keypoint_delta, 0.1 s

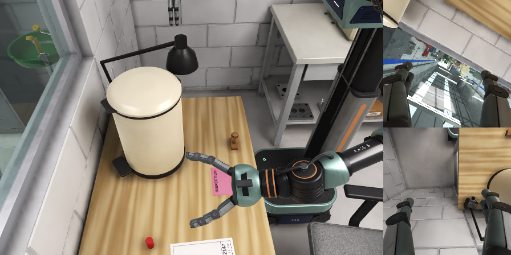R -85 584 1205, 0 100 0, 3 0 -100, 126, tips 0 -75 146, 12 74 147, -12 74 147. L -3 578 347, -95 28 10, 3 44 -90, 126, tips 0 75 145, 12 -74 147, -12 -74 147. Camera 985, -1 73 68, 100 2 0

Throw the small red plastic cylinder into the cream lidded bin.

R501510500499500500499499500 L501510501m500500500
